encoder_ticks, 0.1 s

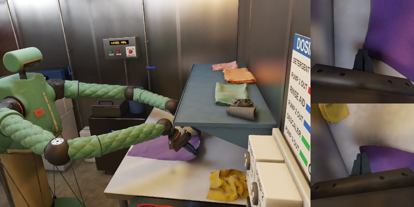R joints 83 24 -86 70 -128 53 -43, 1113 -78 950, 71 12 -70, -69 -12 -72, 2. L joints 77 31 -76 75 43 -61 -39, 1097 177 952, 72 0 -69, -69 0 -72, 2. Torso joints 629. Base. Camera 1286 -1214 1646, -29 89 -34, 96 28 -8
2991,2325,1075,2841,586,2652,1553,2,2924,2397,1186,2904,2535,1351,1601,2,629,0,0,2048

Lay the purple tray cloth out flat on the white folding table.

2991,2321,1075,2832,589,2649,1548,16,2923,2392,1187,2892,2540,1360,1590,17,629,0,0,2048
